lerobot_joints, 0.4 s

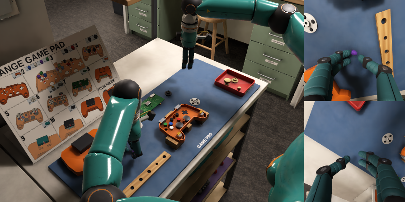R joints 126 64 -93 66 -72 90 79, 629 -285 102, 0 0 -100, -61 79 0, 19, tips 0 -19 146, 12 18 147, -12 17 147. L joints 105 56 -65 94 -89 95 -141, 543 137 34, 1 -1 -100, -93 37 -1, 16, tips 0 17 145, 12 -16 147, -12 -16 147. Torso joints 382. Base. Camera 147 525 720, 47 -58 -66, -78 -63 0
{"right_j1.pos": 126.0, "right_j2.pos": 64.0, "right_j3.pos": -93.1, "right_j4.pos": 65.6, "right_j5.pos": -71.5, "right_j6.pos": 90.1, "right_j7.pos": 79.4, "right_grip.pos": 15, "right_thumb_x.pos": 0.0, "right_thumb_y.pos": -18.7, "right_thumb_z.pos": 146.0, "right_index_x.pos": 11.5, "right_index_y.pos": 17.8, "right_index_z.pos": 147.2, "right_middle_x.pos": -11.5, "right_middle_y.pos": 17.4, "right_middle_z.pos": 146.6, "left_j1.pos": 105.5, "left_j2.pos": 56.5, "left_j3.pos": -64.6, "left_j4.pos": 94.3, "left_j5.pos": -89.1, "left_j6.pos": 94.9, "left_j7.pos": -140.6, "left_grip.pos": 13, "left_thumb_x.pos": 0.0, "left_thumb_y.pos": 17.0, "left_thumb_z.pos": 145.1, "left_index_x.pos": 11.5, "left_index_y.pos": -16.3, "left_index_z.pos": 146.7, "left_middle_x.pos": -11.5, "left_middle_y.pos": -15.8, "left_middle_z.pos": 146.6, "t1.pos": 381.8, "forward.pos": 0.0, "left.pos": 0.0, "turn_left.pos": 0.0}

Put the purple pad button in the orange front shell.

{"right_j1.pos": 126.0, "right_j2.pos": 64.0, "right_j3.pos": -93.1, "right_j4.pos": 65.6, "right_j5.pos": -71.5, "right_j6.pos": 90.1, "right_j7.pos": 79.4, "right_grip.pos": 16, "right_thumb_x.pos": 0.0, "right_thumb_y.pos": -18.7, "right_thumb_z.pos": 145.9, "right_index_x.pos": 11.5, "right_index_y.pos": 17.9, "right_index_z.pos": 147.1, "right_middle_x.pos": -11.5, "right_middle_y.pos": 17.5, "right_middle_z.pos": 146.5, "left_j1.pos": 106.7, "left_j2.pos": 56.0, "left_j3.pos": -64.5, "left_j4.pos": 94.1, "left_j5.pos": -89.0, "left_j6.pos": 95.9, "left_j7.pos": -128.5, "left_grip.pos": 13, "left_thumb_x.pos": 0.0, "left_thumb_y.pos": 17.0, "left_thumb_z.pos": 145.1, "left_index_x.pos": 11.5, "left_index_y.pos": -15.8, "left_index_z.pos": 146.4, "left_middle_x.pos": -11.5, "left_middle_y.pos": -16.1, "left_middle_z.pos": 146.7, "t1.pos": 381.8, "forward.pos": 0.0, "left.pos": -0.1, "turn_left.pos": 0.0}
